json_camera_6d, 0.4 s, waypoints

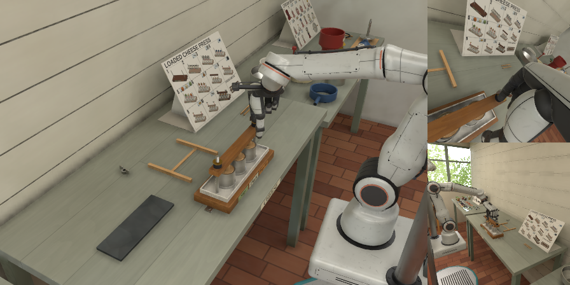R 141 -60 1418, 1 83 56, -10 -56 82, 48, tips 21 18 177, 20 112 178, 9 62 105, -14 57 94, -30 55 85. Camera 1772, 0 -83 -56
{"arm": {"position": [0.141, -0.060, 1.418], "rotation": [-0.995, 0.061, -0.077, -0.099, -0.558, 0.824], "gripper": 0.048, "thumb": [0.021, 0.018, 0.177], "index": [0.020, 0.112, 0.178], "middle": [0.009, 0.062, 0.105], "ring": [-0.014, 0.057, 0.094], "little": [-0.030, 0.055, 0.085]}}

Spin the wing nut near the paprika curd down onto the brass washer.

{"arm": {"position": [0.136, -0.079, 1.447], "rotation": [-0.994, 0.060, -0.087, -0.106, -0.550, 0.828], "gripper": 0.048, "thumb": [0.022, 0.018, 0.177], "index": [0.023, 0.115, 0.178], "middle": [0.009, 0.062, 0.105], "ring": [-0.014, 0.057, 0.094], "little": [-0.030, 0.055, 0.084]}}
